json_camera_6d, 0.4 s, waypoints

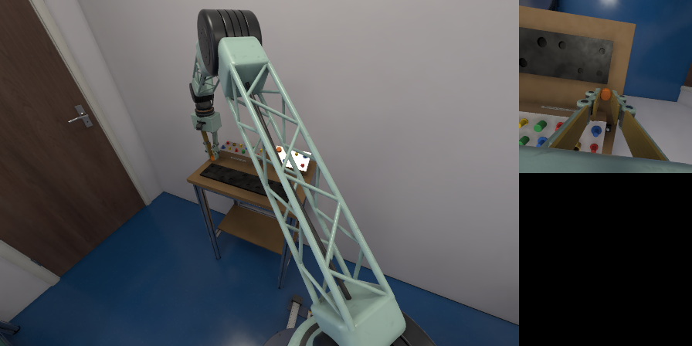R -262 -105 1062, 0 77 64, -91 -25 31, 26. Base. Head -21 39. Camera 1523, 0 -78 -63
{"arm": {"position": [-0.262, -0.105, 1.062], "rotation": [-0.404, 0.583, -0.705, -0.915, -0.255, 0.313], "gripper": 0.026}, "base": [0.000, 0.000, 0.000], "head": [-0.367, 0.682]}

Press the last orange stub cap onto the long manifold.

{"arm": {"position": [-0.227, -0.171, 1.054], "rotation": [-0.404, 0.580, -0.707, -0.915, -0.255, 0.314], "gripper": 0.024}, "base": [0.000, 0.000, 0.000], "head": [-0.365, 0.683]}
